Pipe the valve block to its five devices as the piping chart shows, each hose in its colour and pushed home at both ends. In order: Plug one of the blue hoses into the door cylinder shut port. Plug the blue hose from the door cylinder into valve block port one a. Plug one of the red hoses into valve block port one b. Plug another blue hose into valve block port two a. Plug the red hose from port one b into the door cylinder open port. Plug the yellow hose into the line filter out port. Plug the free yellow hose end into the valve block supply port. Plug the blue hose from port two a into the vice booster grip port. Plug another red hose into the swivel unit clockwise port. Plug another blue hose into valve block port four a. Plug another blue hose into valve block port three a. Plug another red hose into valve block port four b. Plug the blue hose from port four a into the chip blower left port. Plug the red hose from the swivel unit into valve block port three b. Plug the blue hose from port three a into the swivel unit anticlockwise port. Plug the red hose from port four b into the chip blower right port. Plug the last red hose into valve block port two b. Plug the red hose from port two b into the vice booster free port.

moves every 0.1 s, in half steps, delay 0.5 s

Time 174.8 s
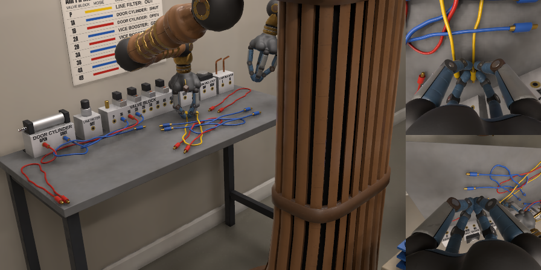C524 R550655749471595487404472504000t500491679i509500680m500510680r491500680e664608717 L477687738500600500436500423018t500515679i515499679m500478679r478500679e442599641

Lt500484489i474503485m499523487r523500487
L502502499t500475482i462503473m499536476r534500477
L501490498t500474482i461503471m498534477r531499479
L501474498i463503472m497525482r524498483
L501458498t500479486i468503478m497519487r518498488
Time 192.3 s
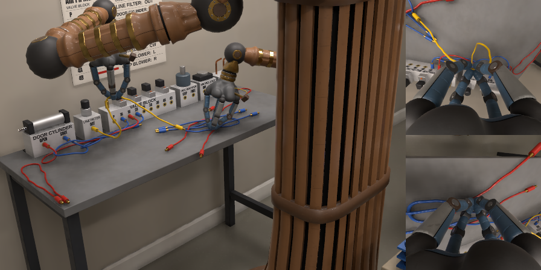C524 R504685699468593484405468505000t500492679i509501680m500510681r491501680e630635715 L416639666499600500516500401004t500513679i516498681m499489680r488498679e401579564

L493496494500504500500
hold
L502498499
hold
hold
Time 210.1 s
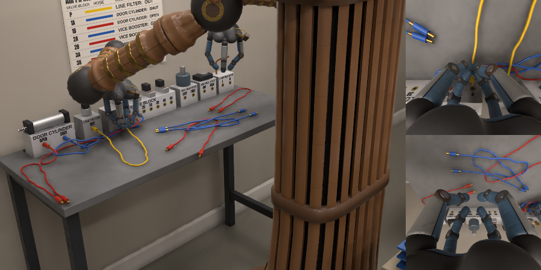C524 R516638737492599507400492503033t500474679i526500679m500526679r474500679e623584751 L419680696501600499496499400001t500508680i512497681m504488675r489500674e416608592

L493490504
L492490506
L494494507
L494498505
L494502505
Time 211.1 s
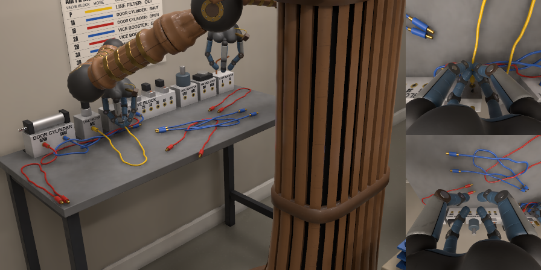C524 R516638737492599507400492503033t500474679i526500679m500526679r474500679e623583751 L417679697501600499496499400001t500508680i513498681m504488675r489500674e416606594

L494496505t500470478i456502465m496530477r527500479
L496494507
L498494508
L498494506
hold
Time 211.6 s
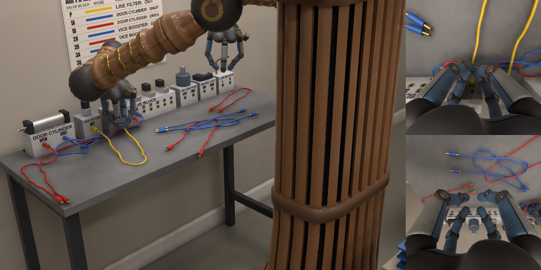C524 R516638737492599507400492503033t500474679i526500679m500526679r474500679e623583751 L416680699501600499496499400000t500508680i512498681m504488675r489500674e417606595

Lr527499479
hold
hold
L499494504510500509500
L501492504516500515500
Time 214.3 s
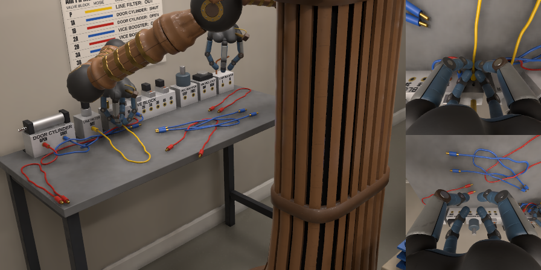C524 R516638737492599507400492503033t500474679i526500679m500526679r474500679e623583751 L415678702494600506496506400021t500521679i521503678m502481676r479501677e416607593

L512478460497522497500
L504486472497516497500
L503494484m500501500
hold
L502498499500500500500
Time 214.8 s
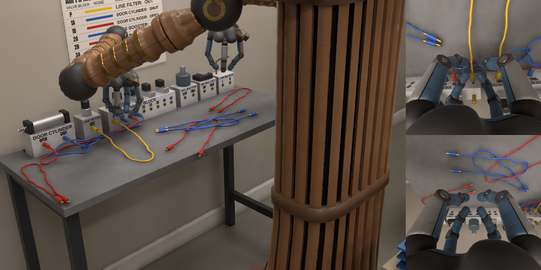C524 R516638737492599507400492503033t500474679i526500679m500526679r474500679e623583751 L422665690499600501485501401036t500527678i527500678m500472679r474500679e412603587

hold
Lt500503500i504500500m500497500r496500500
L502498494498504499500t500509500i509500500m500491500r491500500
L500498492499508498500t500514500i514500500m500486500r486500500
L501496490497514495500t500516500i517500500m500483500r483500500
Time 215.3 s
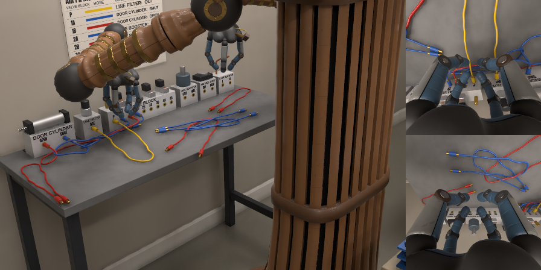C524 R516638737492599507400492503033t500474679i526500679m500526679r474500679e623583751 L423663686500600500476500403034t500527679i526500678m500473679r474500679e411602582

L502494488495516494500t500517500i518500501m500482500r482500500
L503492489495518494500t500517500i518500501m500482500r482500500
L504492487495518494500t500517500i518500500m500482500r482500500
L504494487495518494500t500517500i518500500m500482500r482500500
L502494486495520494500t500517500i518500500m500482500r482500500
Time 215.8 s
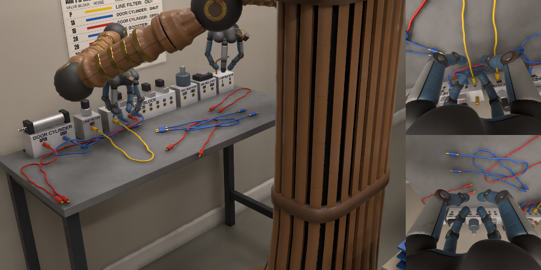C524 R516638737492599507400492503033t500474679i526500679m500526679r474500679e623583751 L423663685501600499471500404056t500538679i537500678m500463678r463500679e411601582

L504492487493520494500t500517500i518500500m500481500r481500500
L504492487493518496500t500517500i518500500m500481500r481500500e493482510
L504494487493518496500t500517500i518500500m500482500r482500500e493480510
L502494486493520496500t500517500i518500500m500482500r482500500e489468509
L502492486493520496500t500515500i518500500m500483500r483500500e484456510
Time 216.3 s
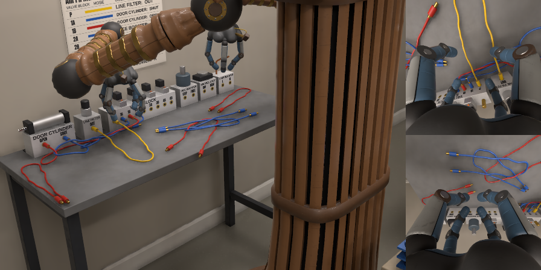C524 R516638737492599507400492503033t500474679i526500679m500526679r474500679e623583751 L424661682506600494455497411111t500566679i565500679m500436679r436500679e410599582

L502492486493518496500t500516500i518500500m500483500r483500500e490468514
L502494488493518496500t500512500i513500500m500487500r487500500e496482513
L501496490495518496500t500507500e498486514
L500500494495514496500t500503500i502500500m500498500r498500500e497482518
L496502499496510499500e496478520
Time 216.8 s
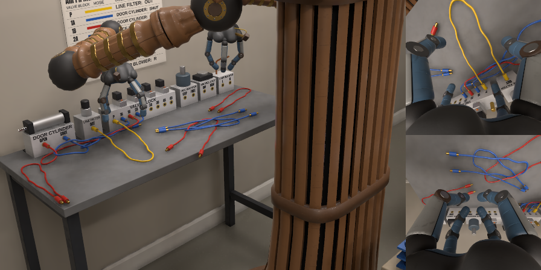C524 R516638737492599507400492503033t500474679i526500679m500526679r474500679e623583751 L424660678508599486439494421169t500595679i593500679m500406679r406500679e407594583

L495502503498506499500e497478518
L495502503e498482514
Le499488510
hold
hold
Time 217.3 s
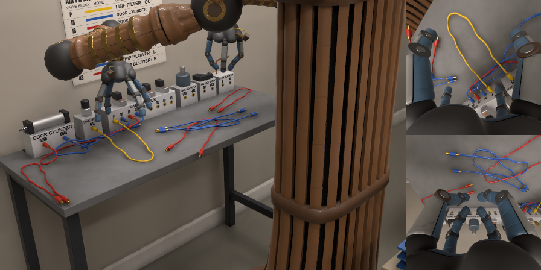C524 R516638737492599507400492503033t500474679i526500679m500526679r474500679e623583751 L424659676509597479427492432196t500610679i610500679m500390679r390500679e405587586

hold
hold
hold
hold
L499498496
hold
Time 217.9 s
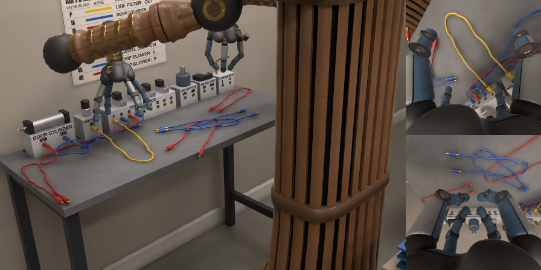C524 R516638737492599507400492503033t500474679i526500679m500526679r474500679e623583751 L423660676509597479426492434196t500610679i610500679m500391679r390500679e405583588

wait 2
L497508503498500499500
L491520510
L487530515496500499500
L484536518
L487538515498500499500
L491536510
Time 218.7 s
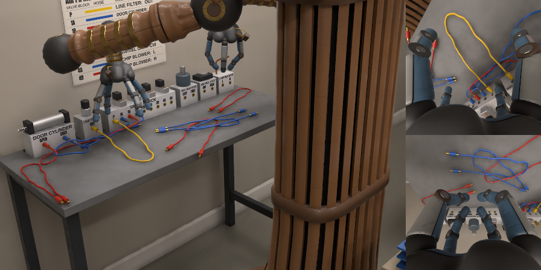C524 R516638737492599507400492503033t500474679i526500679m500526679r474500679e623583751 L423660676509597479426492434196t500610679i610500679m500391679r390500679e404583587

L494536505
L495536503e508512515
L498530499
L500524500
L502522499
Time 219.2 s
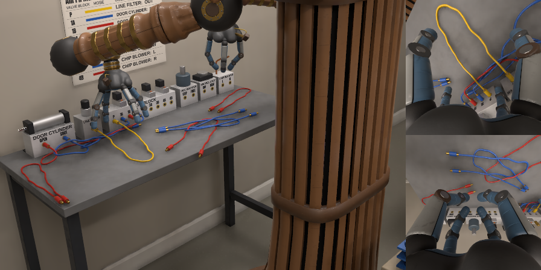C524 R516638737492599507400492503033t500474679i526500679m500526679r474500679e623583751 L419669681511596475425491434196t500610679i610500679m500391679r390500679e407586594

L504520495
L508514488
L516506482
L520502477
L522502475
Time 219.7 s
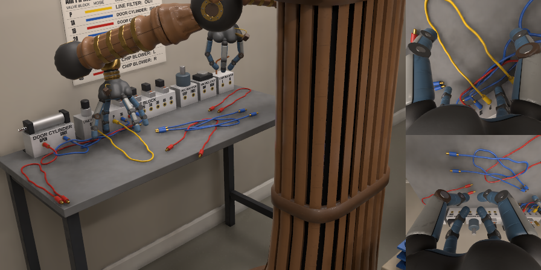C524 R516638737492599507400492503033t500474679i526500679m500526679r474500679e623583751 L419678682510596476425491434196t500610679i610500679m500391679r390500679e409590596

L523500473
L526500470e497502482
L529500467e496502480
L529500465r503500501e498506479
L531500466
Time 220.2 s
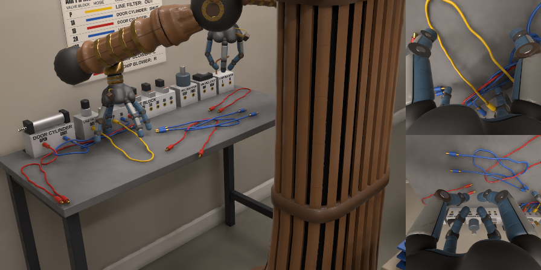C524 R516638737492599507400492503033t500474679i526500679m500526679r474500679e623583751 L423681677509597476426491434196t500610679i610500679m500391679r389500678e409593591

L531498467
L529500467r505502502
L525500466r507502503
L522498469r509503503
L516498475r512503504
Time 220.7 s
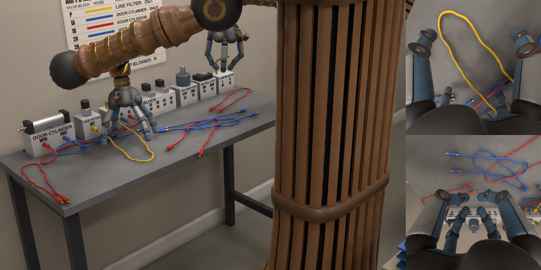C524 R516638737492599507400492503033t500474679i526500679m500526679r474500679e623583751 L429681670509597477426491434196t500610679i610500679m500391679r388499678e408594585

L509498484r514505505
Lr516506506
L500500492r517506507
Lr519507507
L500500494r520508508
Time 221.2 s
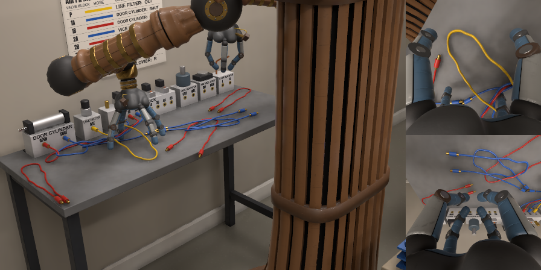C524 R516638737492599507400492503033t500474679i526500679m500526679r474500679e623583751 L436681663509597477425492434196t500610679i610500679m500391679r383497675e408596578

L496498499r521508508
L490496505r521508508
L484494510r520508507
L481492513r518508505e497488522
L479492515
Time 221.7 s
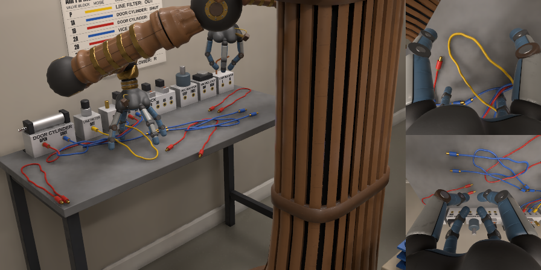C524 R516638737492599507400492503033t500474679i526500679m500526679r474500679e623583751 L437681662509597477425492435196t500610679i610500679m500391679r384497676e408596578

L479492515r510506502
L481482515502498501500r506505501
L481468513505498504500r502503501
L485452508509498505500r498501500
L491444502511498505500r496499499
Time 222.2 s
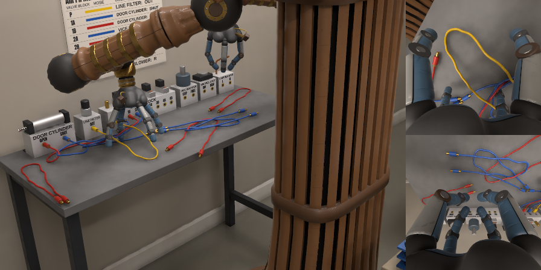C524 R516638737492599507400492503033t500474679i526500679m500526679r474500679e623583751 L433679666510597476425491435196t500610679i610500679m500391679r398501681e407595581

L496446499511498503500r493497498
L498458499510498503500r491496497e491480487
L500476500r492496498
Lr495498498
L501500498r498499499
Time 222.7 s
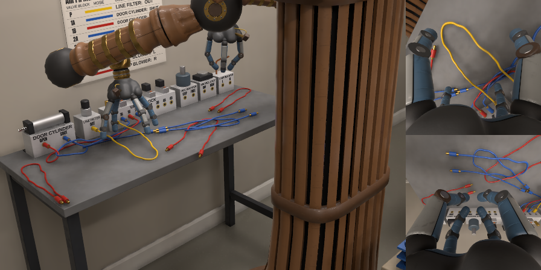C524 R516638737492599507400492503033t500474679i526500679m500526679r474500679e623583751 L429672670508598480425493434196t500610679i610500679m500391679r401505682e406591582

hold
R504496499 L501498498500502500500t500497500i497500500m500503500r502500500
R519490508 L506498508504512501500t500491500i492500500m500508500r508500500
R538482520 L511498520506524502500t500488500i489500500m500511500r511500500
R559474534 L516500530510538501500t500490499i490500499m500510499r511500499
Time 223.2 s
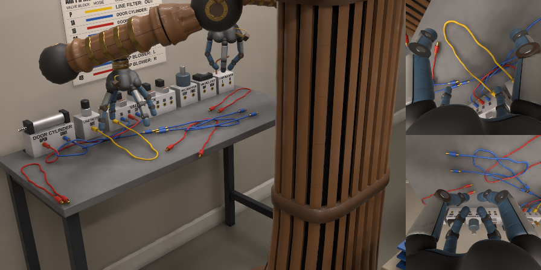C524 R516638737492599507400492503033t500474679i526500679m500526679r474500679e623583751 L429664670506599486426495433196t500610679i610500679m500391679r391500679e404587578

R574470545 L520500539513548500500t500493499i490500499m500510499r510500499
R583466550 L521500542515554498500t500495500i490500500m500511500r511500500
R588464556e579472474 L520502544515556498500t500494500i489500500m500512500r512500500e501492523
R584466554e573470472 L516502543514556496500t500493500i488500500m500512500r512500500e501490525
R579468549 L514498544514556494500t500492500i489500500m500512500r512500500
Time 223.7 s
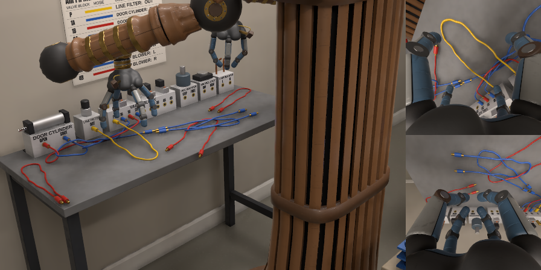C524 R521636741492599508400492503033t500474679i526500679m500526679r474500679e627582750 L430664673504599488418496443179t500599679i599500680m500401679r401500679e404587579

R567472541 L516498543512554493500t500492500i488500500m500512500r512500500
R555478533 L515498540512552493500t500492500i488500500m500512500r512500500
R539484524 L512500537511546493500t500491500i488500500m500512500r512500500
R525488516 L508500528509536492500t500491500i488500500m500512500r512500500
R511492505 L506500521506526493500t500491500i488500500m500512500r512500500
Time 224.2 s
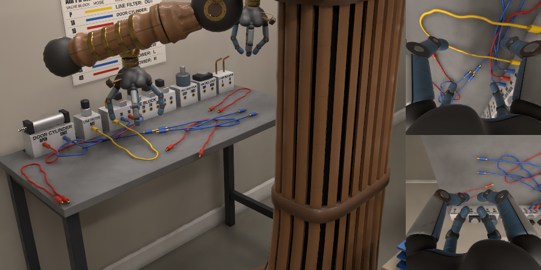C524 R544627755491599507400491503033t500474679i526500679m500526679r474500679e650577742 L435665686504600499400503493150t500588679i582500679m500419679r419500679e405585586

R502496499 L505500512506518495500t500490500i488500500m500512500r512500500e502498513
L503498503t500488500i488500500m500512500r512500500
L500498500502502501500t500488500i488500500m500512500r512500500
L501498498t500488500i487500500m500512500r512500500
Lt500488500i487500500m500512500r512500500
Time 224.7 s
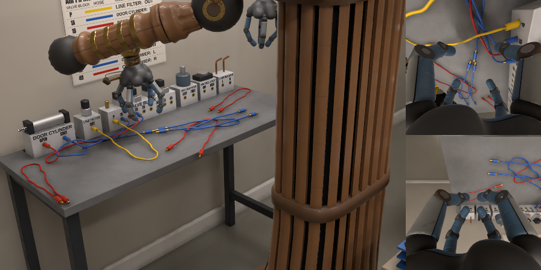C524 R556622763492599507400491503033t500474679i526500679m500526679r474500679e661574736 L438665697511599504407509536118t500574679i564500679m500437679r437500679e406585592

Lt500488500i487500500m500512500r512500500
Lt500488500i487500500m500513500r512500500
Lt500488500i487500500m500513500r513500500
Lt500488500i494500500m500506500r506500500
Lt500488500i494500499m500505499r506500499
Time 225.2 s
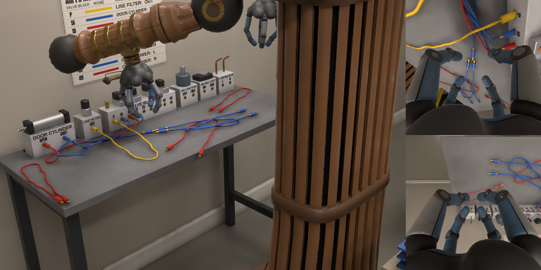C524 R556622763492599507400492503033t500474679i526500679m500526679r474500679e661574736 L439665698513599505410510542081t500555679i545500679m500455679r455500679e406585593

Lt500491500i497500499r502500499
Lt500494497i486500494m500514494r514500494
Lt500498500i499500500m500501500r501500500
L499508498499500502500t500496498i496500498m500504498r504500498
L501524496498502506500t500488495i487500493m500513493r513500493
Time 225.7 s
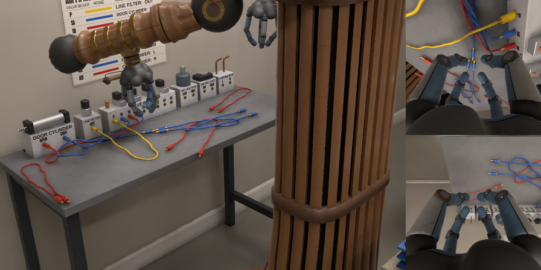C524 R556622763492599507400492503033t500474679i526500679m500526679r474500679e661574736 L439665698513599505409510541045t500536679i529500679m500471679r471500679e406585593

L501542496497504510500t500499501i504500502m500496502r496500502
L501556496494506513500t500498500i497500499m500504499r503500499
L501562496495506515500t500505504i511500505m500490505r490500505
L499560496496504513500t500503502m500493503
L497550495498502508500e511512518
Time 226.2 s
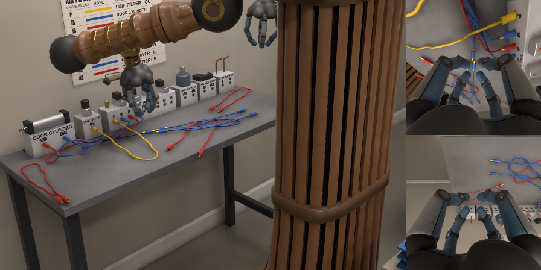C524 R556622763492599507400492503033t500474679i526500679m500526679r474500679e661574736 L439667698512599505409509542028t500526677i521500676m500479676r478500676e407585593

L495540494
L489524495
L482512490
L484502491
Lt500501500
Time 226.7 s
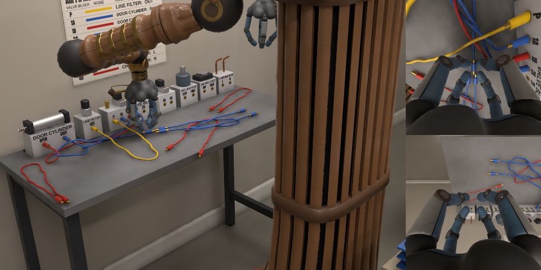C524 R556622763492599507400492503033t500474679i526500679m500526679r474500679e661574736 L439683698501600500411501545030t500526679i525500678m500476678r476500678e410590599

hold
Lt500502501
hold
Lt500503501
Lt500501501m500501500
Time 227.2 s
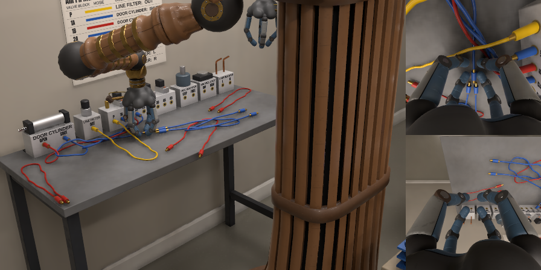C524 R556622763492599507400492503033t500474679i526500679m500526679r474500679e661574736 L436687696500600500411500546032t500525678i526500679m500474679r474500679e410591598

L496500499t500496500i495500500m500505500r504500500
L494504498500498500500t500495500
L494504498t500495500i495500500m500505500r505500500
Lt500496500i495501500m500505500r505500500
L499504498t500496500i495501500m500499500r499500500
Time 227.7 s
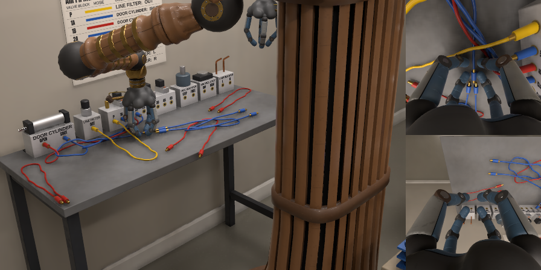C524 R556622763492599507400492503033t500474679i526500679m500526679r474500679e661574736 L436687697500600500411500546033t500526679i526500679m500474679r474500679e410591598

Lt500496501i495501500m499499500
Lt500496501i495500500
Lt500496500i495500500
Lt500495500i495500500
Lt500494500i494501500
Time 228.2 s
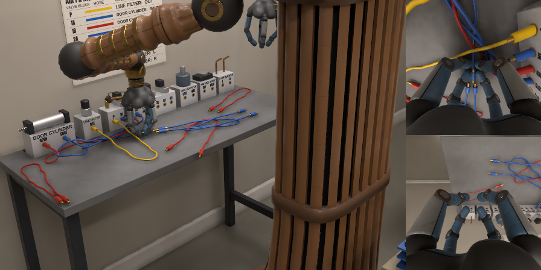C524 R556622763492599507400492503033t500474679i526500679m500526679r474500679e661574736 L435687697500600500411500545019t500518678i520500679m501479679r479501679e410591598

Lt500494499i499501499
Lt500492499
Lt500491495i488502494m500509496r508500496
Lt500482488i473503484m500524486r523500487
L507502496t500473480i460503471m500536475r534500477
